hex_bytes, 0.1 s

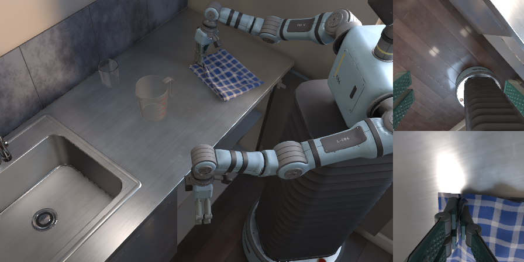R 59 1138 1304, -17 98 -9, 77 19 61, 2. L 51 1075 581, 0 100 0, -12 0 99, 120. Camera 2090, 3 78 62, 100 -4 0

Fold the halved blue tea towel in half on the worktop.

7F780184077F7F6807FD57FF7FF800800800800000
